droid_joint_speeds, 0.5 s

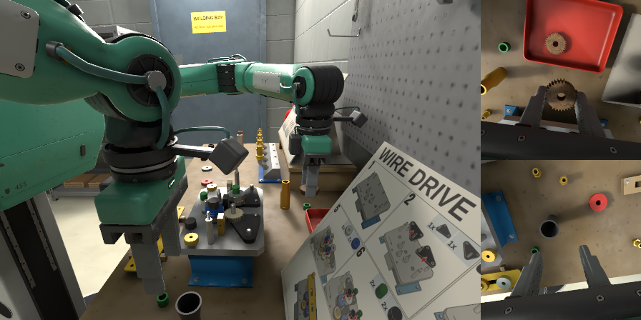R joints 123 39 -125 112 110 -70 50, 534 -188 163, 0 0 -100, 21 -98 0, 48. L joints 94 23 -94 74 -86 89 -117, 695 112 132, -1 0 -100, 20 -98 0, 38. Torso joints 569. Base. Camera 693 -382 379, -27 90 -36, 96 27 -4

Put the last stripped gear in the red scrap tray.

[0.00, 0.00, 0.00, 0.00, 0.00, 0.00, 0.00, 0.56, -0.17, -0.33, -0.03, -0.83, -0.05, -0.11, -0.50, 0.74, 0.000, 0.000, 0.000, 0.000]
